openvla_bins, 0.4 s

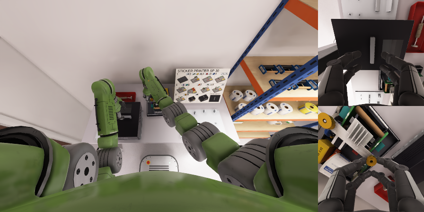R -72 -65 858, 1 50 87, -67 64 -36, 19, tips 19 -16 146, 18 19 147, -18 6 145, -18 -5 146. L -252 46 700, 0 50 87, 0 -87 50, 46, tips 18 31 147, 18 -31 147, -18 -31 146, -18 31 147. Base. Head 0 60. Camera 827, 0 -50 -87

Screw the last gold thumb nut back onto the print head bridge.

132 126 129 129 157 179 9 128 128 128 128 128 128 128 128 128 128 128 128 128 128 128 128 128 128 94 128 128 128 128 128 128 128 128 128 128 128 128 128 128 128 128 128
